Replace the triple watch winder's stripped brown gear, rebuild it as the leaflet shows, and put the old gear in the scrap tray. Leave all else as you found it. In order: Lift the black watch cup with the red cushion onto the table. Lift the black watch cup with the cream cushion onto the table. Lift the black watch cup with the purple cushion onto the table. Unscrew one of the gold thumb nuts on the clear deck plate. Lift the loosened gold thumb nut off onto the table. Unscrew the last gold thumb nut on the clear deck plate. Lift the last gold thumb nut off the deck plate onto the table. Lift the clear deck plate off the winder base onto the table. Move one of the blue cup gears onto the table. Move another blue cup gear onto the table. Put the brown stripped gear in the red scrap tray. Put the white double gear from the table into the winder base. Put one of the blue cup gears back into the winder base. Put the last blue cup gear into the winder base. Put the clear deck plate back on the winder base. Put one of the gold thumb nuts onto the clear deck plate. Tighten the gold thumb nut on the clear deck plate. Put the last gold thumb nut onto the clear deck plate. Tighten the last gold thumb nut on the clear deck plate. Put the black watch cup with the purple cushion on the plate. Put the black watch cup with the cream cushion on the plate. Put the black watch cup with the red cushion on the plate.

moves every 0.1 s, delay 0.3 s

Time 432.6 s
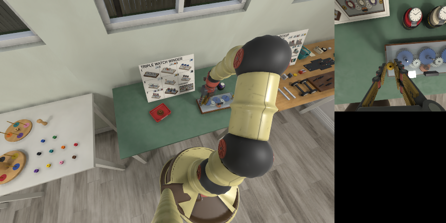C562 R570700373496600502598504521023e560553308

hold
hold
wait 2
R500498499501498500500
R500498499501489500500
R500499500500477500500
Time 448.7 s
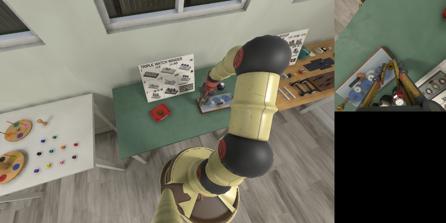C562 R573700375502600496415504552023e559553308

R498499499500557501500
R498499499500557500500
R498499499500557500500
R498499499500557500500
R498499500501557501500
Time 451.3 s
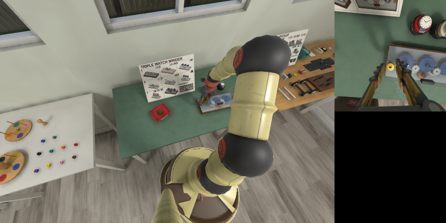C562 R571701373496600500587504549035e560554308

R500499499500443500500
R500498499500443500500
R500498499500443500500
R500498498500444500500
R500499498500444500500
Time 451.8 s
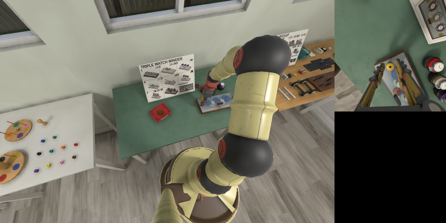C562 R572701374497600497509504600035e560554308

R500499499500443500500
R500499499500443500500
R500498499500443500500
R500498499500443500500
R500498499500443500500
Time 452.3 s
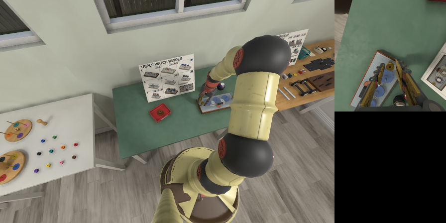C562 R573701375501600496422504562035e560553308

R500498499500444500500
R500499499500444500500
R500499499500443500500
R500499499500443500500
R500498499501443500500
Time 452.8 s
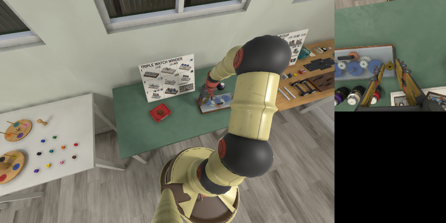C562 R572701376504600499405504469035e560553308

R500498499501443500500
R500499499500443500500
R500499499500444500500
R500499499500444500500
R500498499501443500500
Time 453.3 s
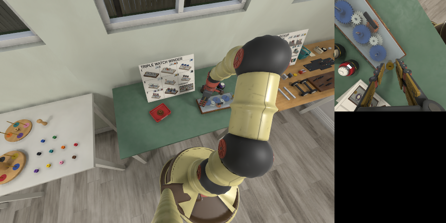C562 R571701376503600503473504404035e560553308

R500498499501443500500
R500498499500449500500
R500499499500460500500
R500499500500474500500
R500499499500488500500
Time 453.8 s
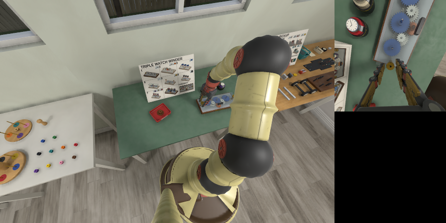C562 R570701375499600505565504424035e560553308

hold
hold
hold
R500497499501500500483
hold
R500497499500500500500
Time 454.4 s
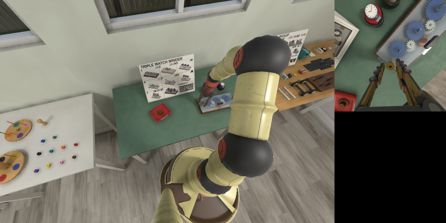C562 R570701374498600504585504448035e560554308

hold
hold
hold
hold
R500498499500502500492
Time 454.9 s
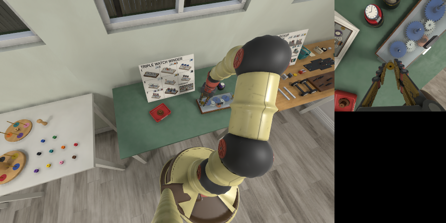C562 R570700375498600504585504448024e560553308

R500498499500515500500
R500498499500528500500
R500498499500536500500
R499498499500537500504
R500498498500538500500
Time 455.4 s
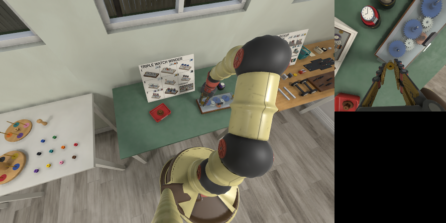C562 R570700375498600504578504438023e560553308

R500498498500538500500
R500498498500538500500
R500498498500537500500
R500498498500537500500
R500498498500537500500
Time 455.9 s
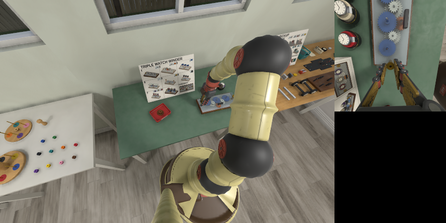C562 R570700375501600505524504403023e560553307

R500498498500538500500
R500498498500538500500
R500498498500538500500
R500498497500537500500
R500498497500537500500
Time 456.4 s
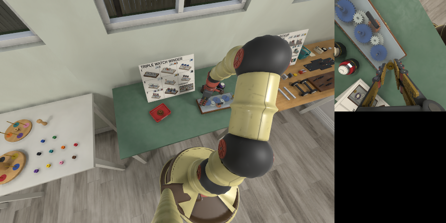C562 R571700376504600503460504408023e560553307

R499498498500536500500
R499498498499530501500
R499498498500523501500
R499498498500519500500
R498498497500517500500
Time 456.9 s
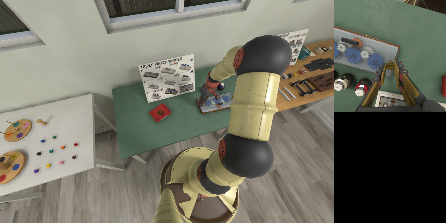C562 R572700376505600500414504450023e559553307

R498498498499517500500
R498498498499517500500
R499498497500517500500
R499498497500517501500
R498498497500518501500
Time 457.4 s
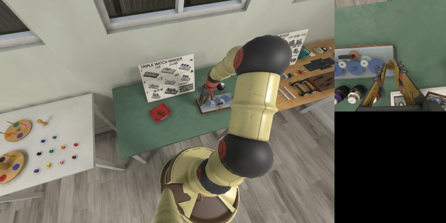C562 R572700376504600499402504480023e559553307

R498498497499518500500
R498498497499517500500
R498498498499517501500
R498498498500517501500
R498498498500517500500
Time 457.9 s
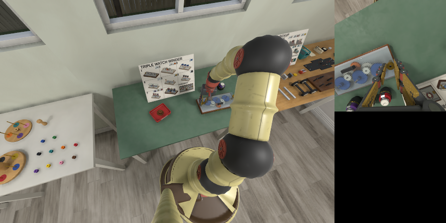C562 R572700375504600498401504511023e559553307

R498498498500517500500
R498498498500518501500
R498497499500518501500
R498497499500518501500
R498497499500517500500
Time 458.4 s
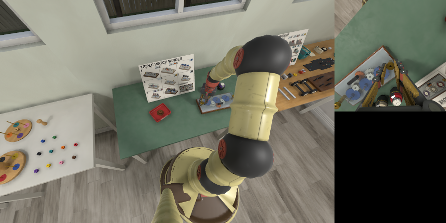C562 R573700375503600497408504540023e559553307

R498497499500517500500
R498497499500513500500
R498497499500509501500
R498497499500506501500
R499497499500506501500
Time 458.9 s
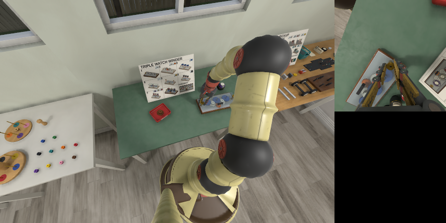C562 R573700374502600496424504565023e559553307

R499497499500506500500
R499497499500506500500
R499497499500506500500
R499497499500506500500
R499497499501506500500
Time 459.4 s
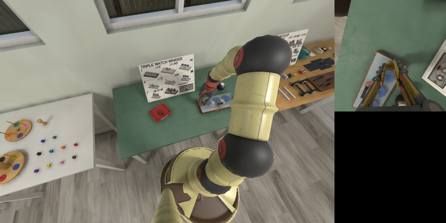C562 R573700374501600495432504573023e560553307

R499497499501506500500
R499497500500506500500
R500497500500507500500
R500498499500511500500
R500498499501515500500
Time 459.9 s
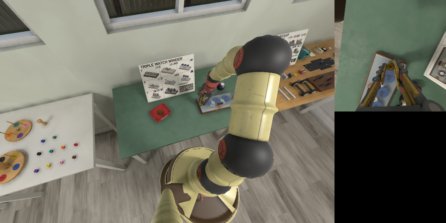C562 R573700374500600496440504580023e559553307

R500498499500517500500
R500498499500517500500
R500498499500496500500
hold
hold
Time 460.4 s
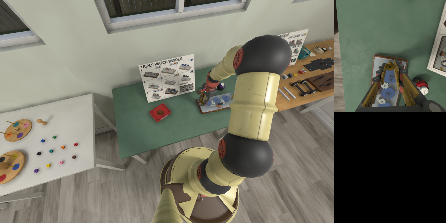C562 R573700374499600495458504591023e560553307

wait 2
R500498499500501500500
R500498499500502500500
R500498499500504500500
R500498499501505500500
R501498499501505500500
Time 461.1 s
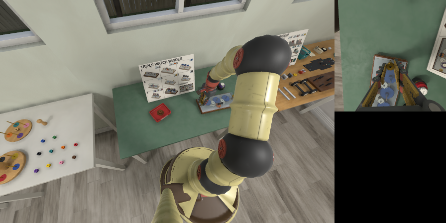C562 R573700374500600495453504588023e559553308

R501498499500504500500
hold
hold
hold
hold
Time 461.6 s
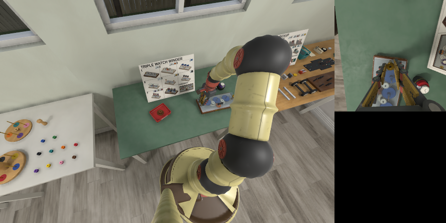C562 R573700374499600496459504591023e560553307

hold
R500498499500500500517
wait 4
R500498498
hold
hold
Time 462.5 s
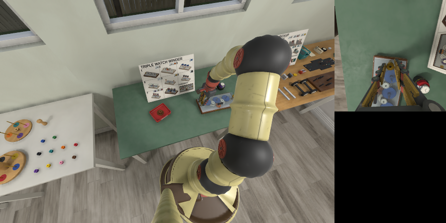C562 R573700374499600495459504591030e560553307

hold
R500495500500500500540
R500491500
R500483500
R501478499
R505476505501501500500
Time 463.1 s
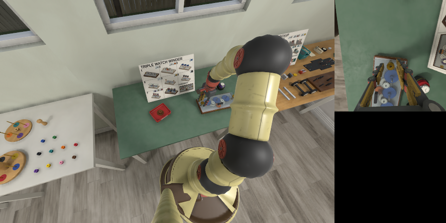C562 R573699374499600495459504591040e560553307

R512479511500502500500
R521486520500503500500
R529493526500503500500
R532498528500503500500
R533499528500503500500
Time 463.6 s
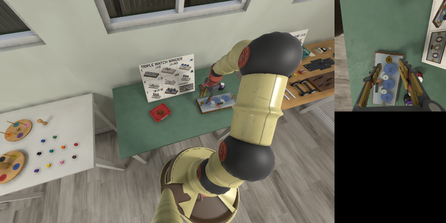C562 R576690377499600496461503592061e560549304

R531500528500503500500
R531499529501503499500
R531499529501503499500
R531498529501503499500
R532498529500504500500
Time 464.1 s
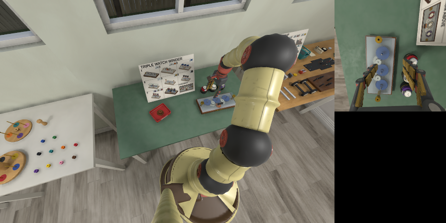C562 R591689391498600495466504594080e567556312

R532497530501504500500
R531497530501503499500
R529497529501503499500
R524500526
R521504522501502499500
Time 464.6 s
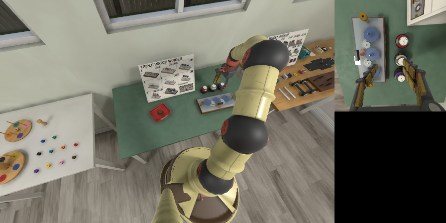C562 R607689406498600496472504596080e575565322

R517510517
R514514513
R510514510
R508511507
R504507504
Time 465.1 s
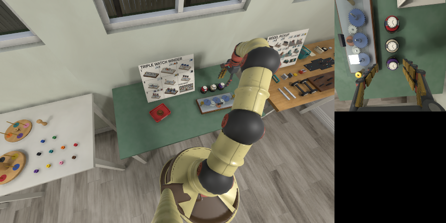C562 R619692418498600495475504597080e582577331

R501504501
hold
hold
R499498499
hold
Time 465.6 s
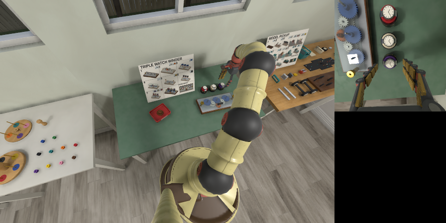C563 R622698421499600496475504597080e584583334

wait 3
R498497498
hold
hold
R499498499
hold
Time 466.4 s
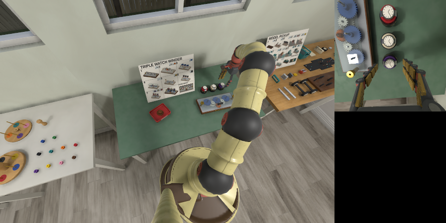C562 R622698421499600496475504597080e584583334

hold
R499500499
R499502499
R500508499
R500512499
R500517499
R500518499
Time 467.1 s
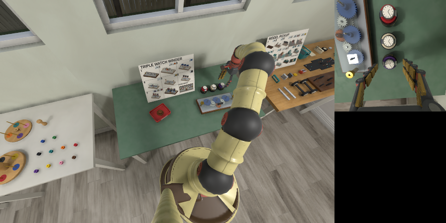C562 R622699421499600496475504597080e584583335

R499517498
R499514498
R499511498
R499510498
R500506499
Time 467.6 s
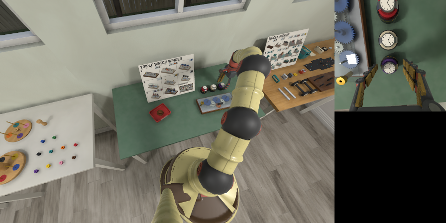C563 R622708421499600496475504597080e585588336

R500503499
hold
hold
hold
R499498499500500500471
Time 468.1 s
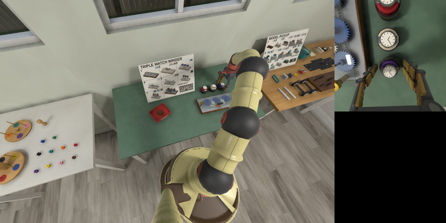C563 R622712421499600496475504597080e586591338

hold
hold
hold
hold
hold
hold
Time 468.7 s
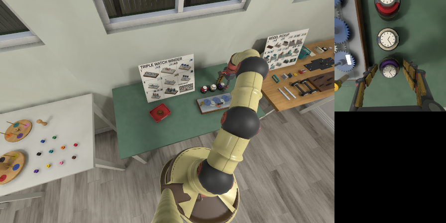C563 R622712421499600496475504597080e586591338

hold
hold
hold
R499498498500500500492
hold
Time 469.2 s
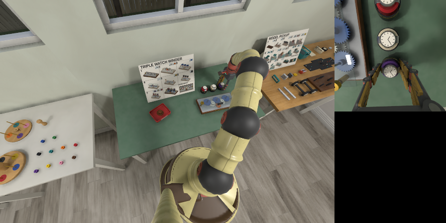C562 R622712421499600496475504597057e586591338

hold
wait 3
R499495499
R500490499
R500483500
R499477499
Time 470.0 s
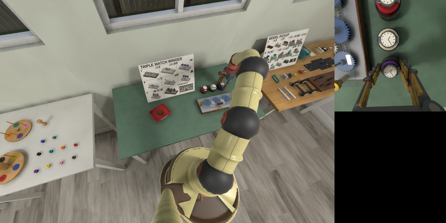C563 R622712421499600496475504597057e586591338

R499469499
R499464498
R500461498
R500465496
R500473489
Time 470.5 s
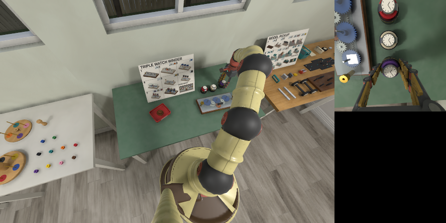C563 R622703421499600496475504597057e585587336

R499482480
R499491471
R500495467
R500498464
R500498463
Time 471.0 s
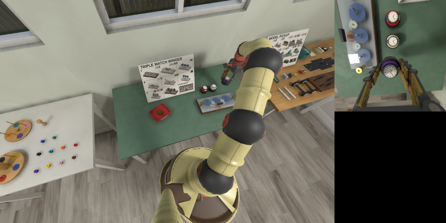C563 R622690416499600496475503597057e584577330

R500499465
R501500468
R501501473
R501501478
R501501483
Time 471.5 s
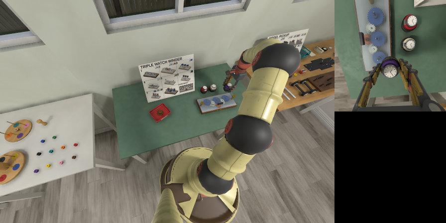C562 R623690399499600496475503597057e583567320

R500502486
R499501490
R499500494
R499499497
hold
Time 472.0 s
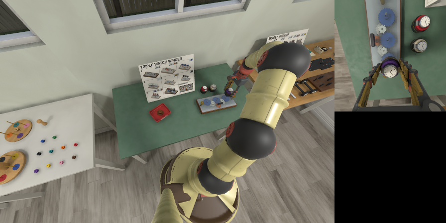C562 R623692390498600496475504597057e583563316

hold
hold
hold
R499500498
R500502497
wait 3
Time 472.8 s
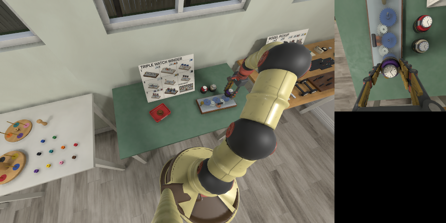C562 R624693390499600496475504597057e583563315

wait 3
R499499498
hold
R498499498
hold
R498499498
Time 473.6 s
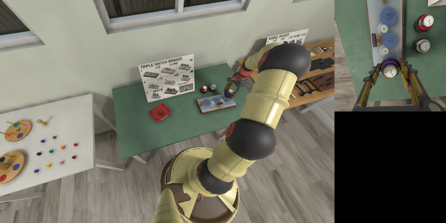C562 R624694389499600496475504597057e584563315

R499499498
hold
R500499499
hold
R500499499
